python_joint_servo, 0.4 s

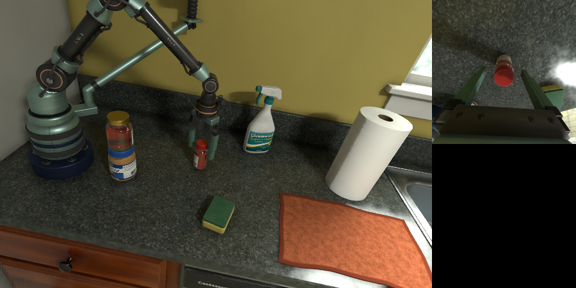R joints -58 33 100 47 136, 230 371 76, 0 -1 -100, 98 22 -1, 80. Camera 764 -53 583, -61 55 -57, 60 79 13
arm.servo_j([-1.017, 0.580, 1.742, 0.829, 2.367])
arm.gripper.move(0.080)

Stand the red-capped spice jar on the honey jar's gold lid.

arm.servo_j([-1.017, 0.638, 1.743, 0.767, 2.368])
